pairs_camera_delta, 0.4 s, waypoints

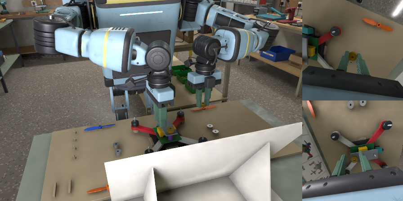R 28 61 764, 4 89 46, -32 -42 85, 36. L 190 9 896, 4 89 45, 93 -20 31, 22. Base. Camera 525, -4 -89 -45

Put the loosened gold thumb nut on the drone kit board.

R: position x=+29 y=-5 z=+7 rotation rx=-0.2 ry=+0.1 rz=-0.3 | L: position x=+15 y=+56 z=+38 rotation rx=+0.3 ry=+5.3 rz=+2.7 grip=-9 | base forward=+0 left=+0 turn_left=+0.0
